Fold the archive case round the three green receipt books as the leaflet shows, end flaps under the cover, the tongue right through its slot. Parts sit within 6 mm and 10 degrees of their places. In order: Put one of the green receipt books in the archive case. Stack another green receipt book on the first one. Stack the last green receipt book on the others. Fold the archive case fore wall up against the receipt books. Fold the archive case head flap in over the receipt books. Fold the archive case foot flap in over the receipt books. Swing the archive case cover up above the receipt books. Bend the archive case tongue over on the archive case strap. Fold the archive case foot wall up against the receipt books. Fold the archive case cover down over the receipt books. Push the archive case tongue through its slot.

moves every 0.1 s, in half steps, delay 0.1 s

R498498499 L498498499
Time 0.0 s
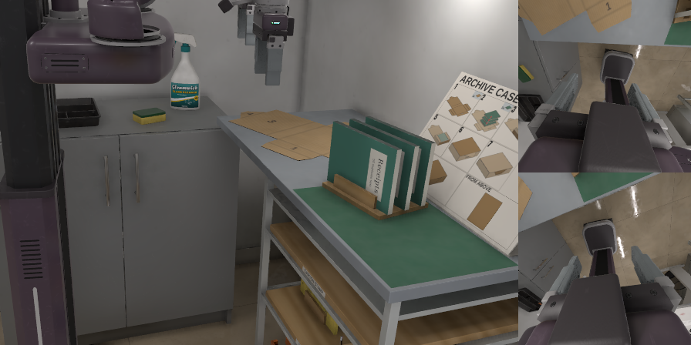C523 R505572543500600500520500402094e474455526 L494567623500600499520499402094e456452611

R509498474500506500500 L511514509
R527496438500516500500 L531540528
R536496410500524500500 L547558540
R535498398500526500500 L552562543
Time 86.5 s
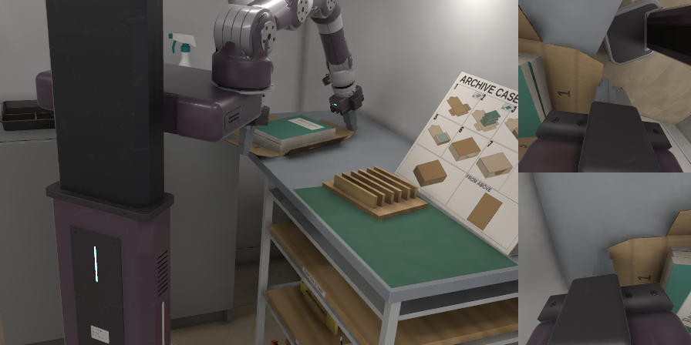C523 R577637672530592524428538442000e533537615 L495639614488599490423484438000e475520610

R481472485 L513466509
R478472482 L514466513503502495500
R475472478493500506500 L517466514504502493500
R472474477492500509500 L520468517505500490500
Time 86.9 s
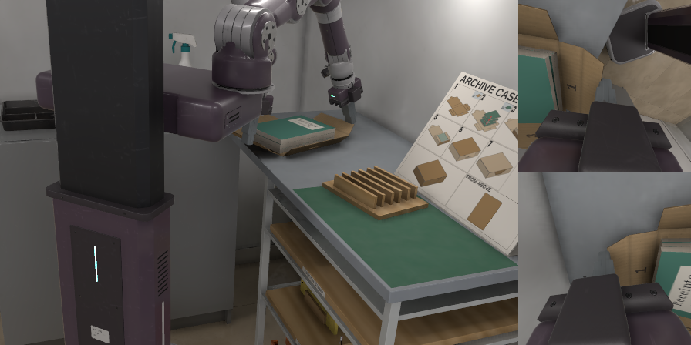C523 R575631671530592524428538442000e532530614 L498632616489599491423486438000e473515610

R469476474490502509500 L525468520507500489500
R464480471489502512500 L532472522511500486500
R461484466489500514500 L535476525513500486500
R458490464489500514500 L537484527512500484500
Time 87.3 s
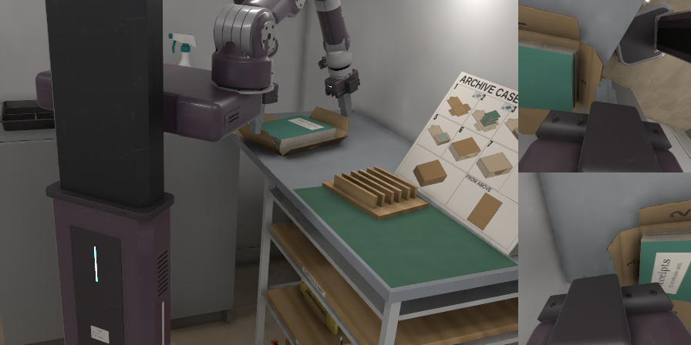C523 R570625666524595519426531440000e530523612 L503626620496600497422495437000e470510609

R461494466489500512500 L536490525510500485500
R472498477492500509500 L523494514
L507496504503500495500
hold
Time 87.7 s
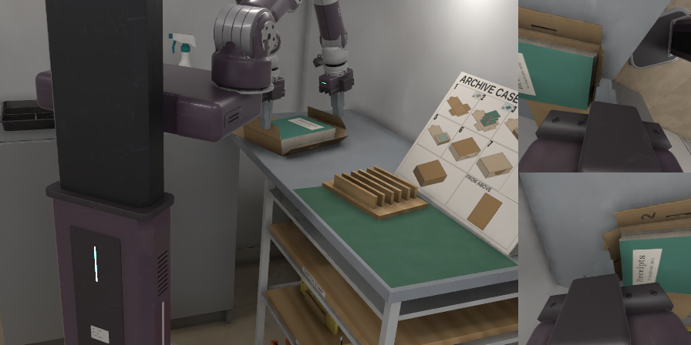C523 R564624661518597514424523439000e529518611 L509624625504600503422505437000e470509609

L498498499
hold
hold
R483500486495500504500
R468504476492500509500
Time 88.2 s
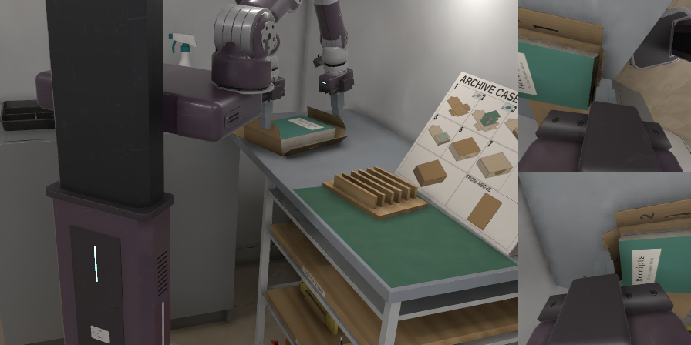C523 R564624661517598514424522439000e529518611 L509624625505600503422506437000e470509609

R462512471492500509500
R463520473494502508500
R469524480
R477524486 L501498502
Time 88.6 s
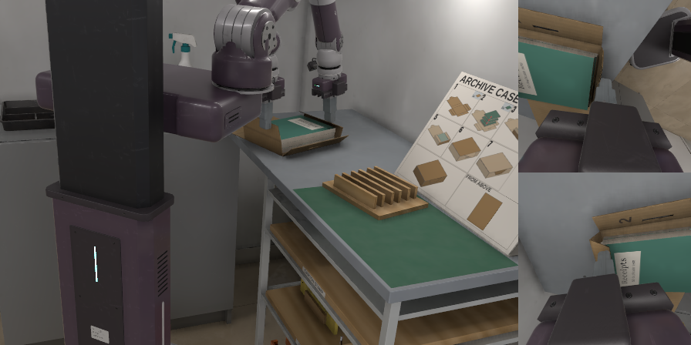C523 R556627655511599509423514438000e528517611 L509624625505600503422506437000e470509609

R485516490498500501500 L513500515505502494500
R488508495 L526504530509502489500
R493506498 L532512532511500488500
R496506501 L531518526507500489500
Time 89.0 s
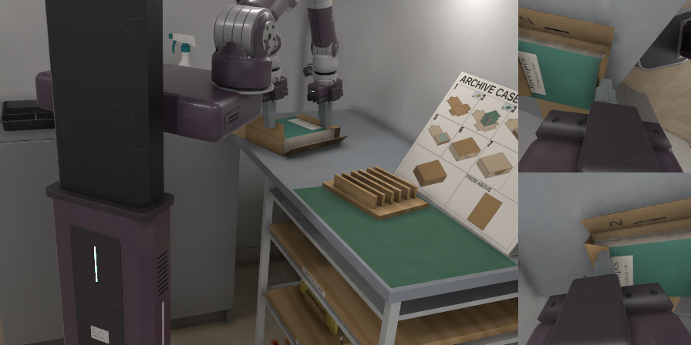C523 R554631654511599508422513438000e527519612 L513625629509599507422512438000e470510610

R498504501 L525524520504500493500
L517528516
L512520511
L509508508
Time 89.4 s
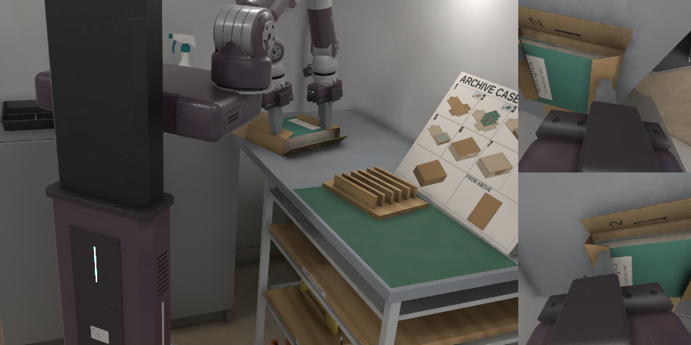C523 R554631654511599508422514438000e527519612 L518630632513599510423516439000e473516612

L506506507
hold
hold
hold
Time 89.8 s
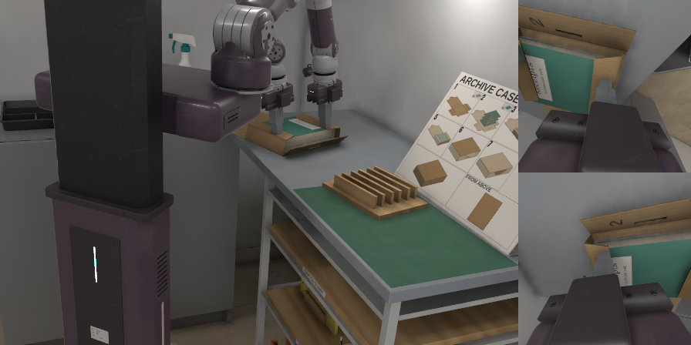C523 R554631654511599508423514438000e527519612 L518630633512599509423516438000e473517612

hold
hold
R498504499511498509500 L494502495495500506500
R497504497522500518500 L486500487489500514500
